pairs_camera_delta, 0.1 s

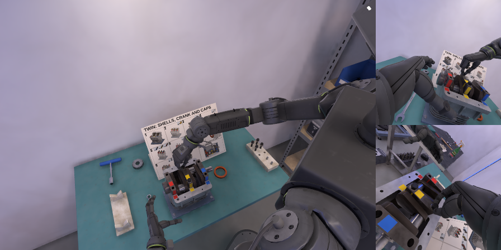R -21 178 876, 4 69 72, -85 41 -34, 1, tips 8 31 104, 18 50 105, 6 38 58, -8 34 52, -18 33 48. L -75 308 751, 52 -33 79, 79 54 -30, 81, tips 12 25 95, 18 -104 95, 3 -104 96, -10 -104 93, -24 -101 75. Base. Camera 976, -4 -70 -72

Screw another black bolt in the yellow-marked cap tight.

R: position x=+0 y=+0 z=+0 grip=-1 thumb thumb_x=+7 thumb_y=+9 thumb_z=-3 index index_x=-3 index_y=-9 index_z=-4 middle middle_x=+0 middle_y=+0 middle_z=+0 ring ring_x=+0 ring_y=+0 ring_z=-1 little little_x=+0 little_y=+0 little_z=+0 | L: position x=+0 y=+0 z=+0 thumb thumb_x=+1 thumb_y=+1 thumb_z=-1 index index_x=+0 index_y=+0 index_z=+0 middle middle_x=+0 middle_y=-1 middle_z=+0 little little_x=+0 little_y=+0 little_z=+1 | base forward=+0 left=+0 turn_left=+0.0
